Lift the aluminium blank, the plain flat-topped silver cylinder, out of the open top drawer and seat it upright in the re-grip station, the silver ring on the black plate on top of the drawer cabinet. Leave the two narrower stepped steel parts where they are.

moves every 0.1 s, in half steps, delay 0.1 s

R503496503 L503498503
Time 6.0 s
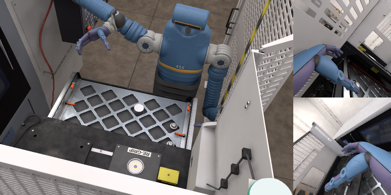C551 R455718490503508400401511498116t515473639i523611642m506611642r489611637e412740640 L601836451405509470470506595116t515527639i523389642m506389642r489389637e654930565

R506500501500496500500
R511508498500488502500
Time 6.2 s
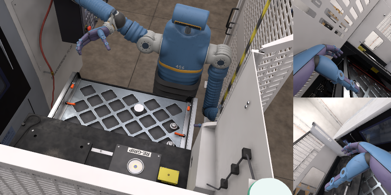C551 R455718490503508400401511498116t515473639i523611642m506611642r489611637e412740640 L601836451405510469470505595116t515527639i523389642m506389642r489389637e654930565

R513518495499478504500
R516524491499472506500
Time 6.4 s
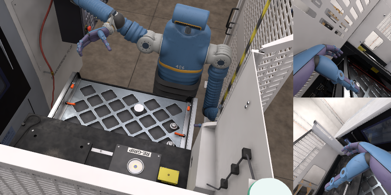C551 R456720489509508401401510492116t515473639i523611642m506611642r489612637e411743640 L601836451405510470470505595116t515527639i523389642m506389642r489389637e654930565

R519528490497468505500
R523532491496464507500 L502496500
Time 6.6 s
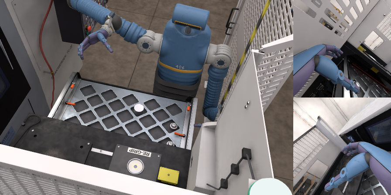C551 R458723488519508402402508481116t515473639i523611642m506611642r489612637e407751639 L601836451405510470470506595116t515527639i523389642m506389642r489389637e654930565

R524536491496464507500
R526536491496464507500
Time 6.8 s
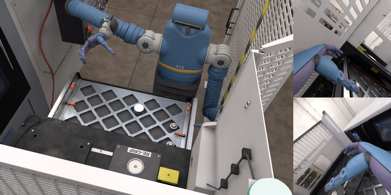C551 R461727487532507405405506469116t515473639i523611642m506611642r489612637e403761638 L601836451405510470470506595116t515527639i523389642m506389642r489389637e654930565

R526536491496464509500
R526536491496462509500
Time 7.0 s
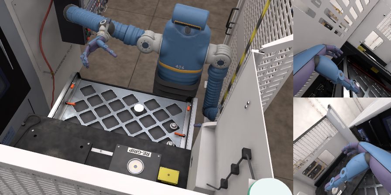C551 R464731486544507410410503456116t515473639i523611642m506611642r489612637e399772635 L601836451405510470470505595116t515527639i523389642m506389642r489389637e654930565

R528538492494464509500
R528540494494464511500
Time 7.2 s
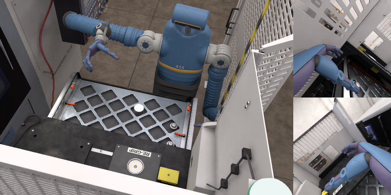C551 R467736485555508417417499444116t515473639i523611642m506611642r489612637e397784632 L601836451405510470470505595116t515527639i523389642m506389642r489389637e654930565

R528542496493464513500
R528544496495466513500
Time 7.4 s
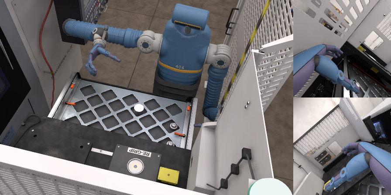C551 R470741485565509425425494434116t515473639i523611642m506611642r489612637e395795629 L601836451405510470470505595116t515527639i523389642m506389642r489389637e654930565

R532546495495466513500
R534546495495466515500
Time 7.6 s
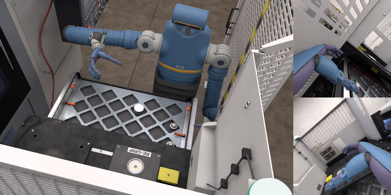C551 R473746485574511433434489426116t515473639i523611642m506611642r489612637e394806625 L601836451405510470470505595116t515527639i523389642m506389642r489389637e654930565

R535550497494468517500
R535552499496468520500
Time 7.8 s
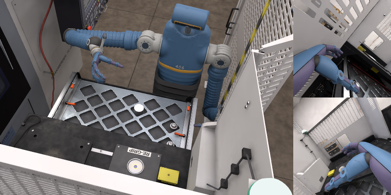C551 R477752484581514442445484418116t515473639i523611642m506611642r489612637e395811624 L601836451405510470470505595116t515527639i523389642m506389642r489389637e654930565

R536556502495470521500e502518500
R540560505497472524500e500514500
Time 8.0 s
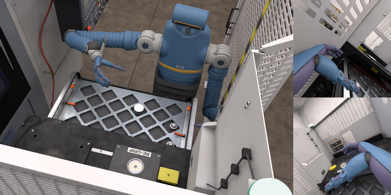C551 R481758485586519452456479413116t515473639i523611642m506611642r489612637e395814623 L601836451405510470470505595116t515527639i523389642m506389642r489389637e654930565

R542566505498472526500e500514492
R543566507500474529500e499516487
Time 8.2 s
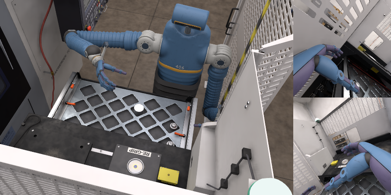C551 R485766486588526460467474409116t515473639i523611642m506611642r489612637e395814624 L601836451405510469470505595116t515527639i523389642m506389642r489389637e654930565

R545570510502476529500e500518482
R546574514503478531500e501520478
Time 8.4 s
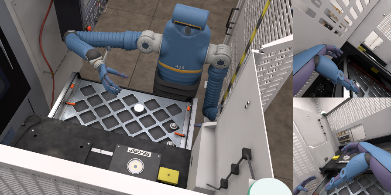C551 R489774487588535468478472407116t515473639i523611642m506611642r489612637e395814622 L601836451405510469470505595116t515527639i523389642m506389642r489389637e654930565

R546578516505480532500e501518478
R545582518505480532500e501518478
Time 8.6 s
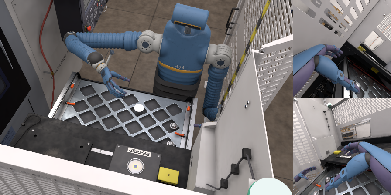C551 R494783489586545476489471405116t515473639i523611642m506611642r489612637e395816620 L601836451405510470470505595116t515527639i523389642m506389642r489389637e654929565

R544584522508480530500
R543588526510482529500
